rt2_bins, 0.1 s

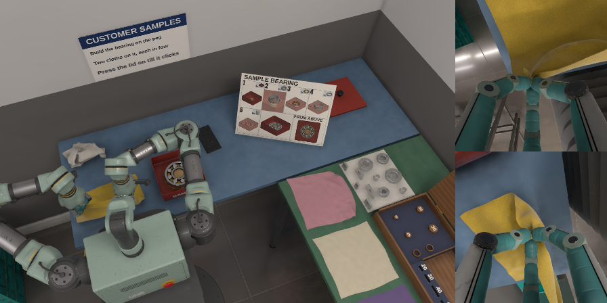R 354 -6 116, 0 0 -100, -66 75 0, 4, tips 0 -9 144, 9 4 144, -9 5 144. L 351 182 149, 0 1 -100, 25 -97 -1, 0, tips 0 8 143, 9 -4 144, -6 -1 143. Base. Camera -441 -119 1560, 50 -19 -84, -35 -94 1

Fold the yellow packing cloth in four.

0 130 128 128 128 127 128 253 128 128 128 128 128 128 128 128 128 131 128 127 128 127 128 250 128 128 128 128 128 128 128 128 128 128 128 128
